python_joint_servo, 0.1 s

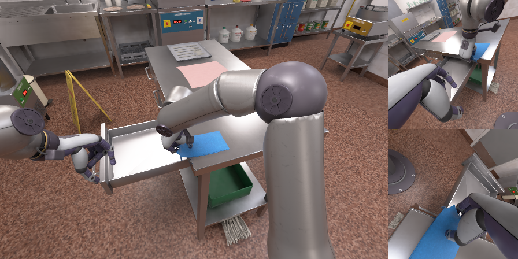R joints -23 30 111 -39 37 -31, 505 -155 906, 15 -56 -81, 26 82 -51, 2, tips 17 34 137, 24 68 138, 6 36 98, -11 31 88. L joints -21 10 113 2 34 -14, 420 109 1008, -19 -16 -97, -82 57 7, 24, tips 16 -20 137, 25 -83 138, 5 -36 98, -11 -31 88. Camera 48 -28 1449, 68 -24 -69, -34 -94 0
right.servo_j([-0.404, 0.532, 1.933, -0.678, 0.640, -0.538])
right.gripper.move(0.002)
right.move_thumb(0.017, 0.034, 0.137)
right.move_index(0.024, 0.068, 0.138)
right.move_middle(0.006, 0.036, 0.098)
right.move_ring(-0.011, 0.031, 0.088)
left.servo_j([-0.375, 0.180, 1.977, 0.042, 0.597, -0.242])
left.gripper.move(0.024)
left.move_thumb(0.016, -0.020, 0.137)
left.move_index(0.025, -0.083, 0.138)
left.move_middle(0.005, -0.036, 0.098)
left.move_ring(-0.011, -0.031, 0.088)

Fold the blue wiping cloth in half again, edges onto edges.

right.servo_j([-0.393, 0.529, 1.945, -0.687, 0.629, -0.538])
right.gripper.move(0.023)
right.move_thumb(0.016, 0.016, 0.137)
right.move_index(0.025, 0.082, 0.138)
right.move_middle(0.005, 0.036, 0.098)
left.gripper.move(0.023)
left.move_middle(0.005, -0.037, 0.099)
